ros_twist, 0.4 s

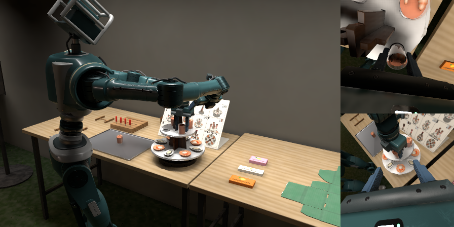R 521 -200 1110, 0 76 -65, 100 0 0, 75. L 513 -56 954, 0 -1 -100, 62 -79 1, 41. Base. Camera -198 -1381 1543, 41 85 -32, 90 -44 0

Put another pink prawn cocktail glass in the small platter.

right_twist: {linear: {x: 0.000, y: 0.000, z: 0.000}, angular: {x: 0.00, y: 0.00, z: 0.00}}
right_gripper: {position: 0.075}
left_twist: {linear: {x: 0.000, y: 0.000, z: 0.000}, angular: {x: 0.00, y: 0.00, z: 0.00}}
left_gripper: {position: 0.057}
cmd_vel: {linear: {x: 0.000, y: 0.000}, angular: {z: 0.000}}
